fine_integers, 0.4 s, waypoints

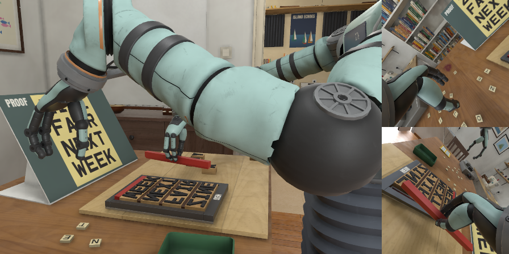R 528 -28 91, 0 0 -100, 26 96 0, 9, tips 13 26 105, 18 48 106, 4 49 105. L 570 364 201, 0 0 -100, -100 0 0, 48, tips 13 -9 105, 18 -70 105, 4 -70 105. Base. Camera 261 720 313, 28 -94 -17, -96 -29 0
52832,-2824,9061,4160,31088,-8,928,1322,2642,10472,1808,4789,10578,416,4869,10505,57047,36372,20123,-22193,22207,-26,4846,1274,-883,10462,1806,-6987,10537,353,-6990,10518,0,0,0

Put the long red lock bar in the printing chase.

50637,563,7835,146,31452,-83,0,1531,4076,10047,1747,3812,10175,419,4410,10304,57034,36387,20128,-22193,22210,-32,4904,1279,-850,10461,1805,-6915,10537,356,-7007,10521,12,-2,2
